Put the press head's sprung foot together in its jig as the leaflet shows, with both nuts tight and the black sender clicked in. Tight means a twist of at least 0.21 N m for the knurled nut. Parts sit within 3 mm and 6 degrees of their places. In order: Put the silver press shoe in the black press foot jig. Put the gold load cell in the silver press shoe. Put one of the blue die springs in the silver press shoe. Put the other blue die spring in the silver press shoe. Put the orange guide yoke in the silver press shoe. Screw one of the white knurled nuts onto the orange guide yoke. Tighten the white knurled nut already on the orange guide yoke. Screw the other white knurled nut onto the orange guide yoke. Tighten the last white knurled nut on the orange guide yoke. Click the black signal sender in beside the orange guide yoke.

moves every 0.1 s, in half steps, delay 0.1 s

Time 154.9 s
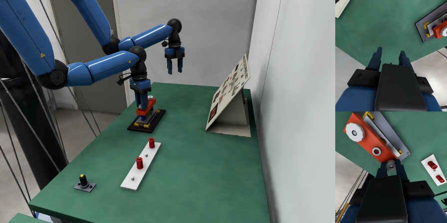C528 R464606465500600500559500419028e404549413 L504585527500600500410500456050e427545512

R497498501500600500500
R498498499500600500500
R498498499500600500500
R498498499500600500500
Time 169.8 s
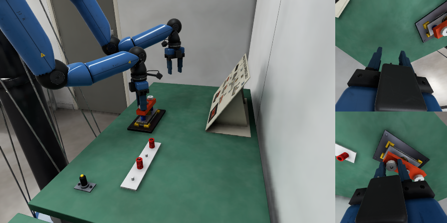C528 R464607465500600500459500591030e404549413 L504585527500600500410500456050e427545512

hold
R500500500500502500500
R500500500500522500500
R500500500500544500500
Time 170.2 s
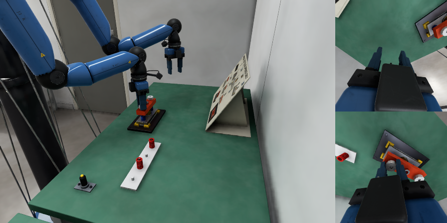C528 R464607465500600500462501592029e404549413 L504585527500600500410500456050e427545512

R498500499500552500500
R497500501500552500500
R497500501500552500500
R500500500500552500500
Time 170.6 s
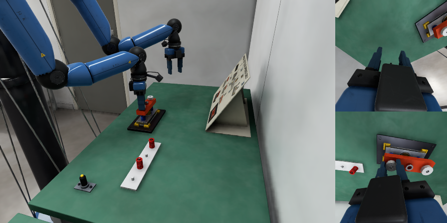C528 R464607465500600499500501600029e404549413 L504586527500600500410500456050e427545512

R498500499500552500500
R498500499501552498500
R498500499500552500500
R498500499500552500500
